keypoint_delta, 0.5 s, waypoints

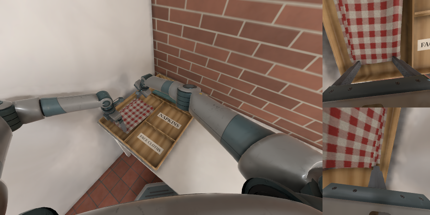R -190 688 678, -40 87 30, -69 -50 52, 0. L -295 700 414, 1 100 0, 80 0 -60, 120. Base. Head -7 51. Camera 1522, 0 78 63, 100 0 0

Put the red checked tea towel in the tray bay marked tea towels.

R501515499503503498497498503 L500507499498501498499500499 B500500500
